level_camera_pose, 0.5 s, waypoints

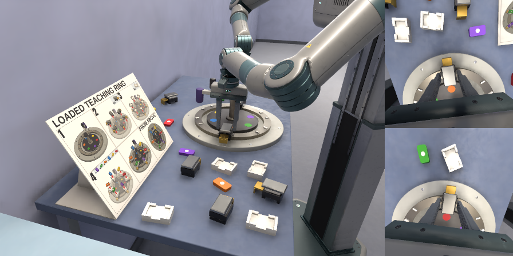R 224 479 1220, 0 100 0, 96 0 -29, 52. L 137 476 932, 0 100 0, -96 0 29, 51. Base. Camera 546, 1 46 89, 100 -1 0
R556620555500600500596500471052 L534619483500600500404500529051 B500500500

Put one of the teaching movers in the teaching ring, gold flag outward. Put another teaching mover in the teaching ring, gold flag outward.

R541608560500600499592500461052 L531600455500600500404500529055
